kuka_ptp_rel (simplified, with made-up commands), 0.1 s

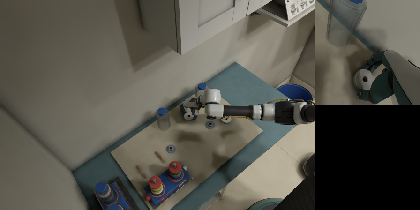R joints 18 36 68 17 -56 39, 498 -570 889, 7 8 -99, 72 -70 0, 45, tips 15 15 125, 24 76 125, 6 75 126, -10 40 66, -21 39 60. Torso joints 446. Base. Camera 602 147 1965, 4 -60 -80, -99 9 -12

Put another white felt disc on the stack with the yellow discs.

PTP_REL {A1 -0.34, A2 1.22, A3 3.05, A4 0.81, A5 -2.69, A6 0.79}
GRIP(28.9)
SET_thumb({thumb_x 0.1, thumb_y 3.6, thumb_z -0.8})
SET_index({index_x 0.0, index_y -1.4, index_z -0.1})
SET_middle({middle_x 0.0, middle_y -1.6, middle_z 0.0})
SET_ring({ring_x 0.0, ring_y 0.0, ring_z -1.0})
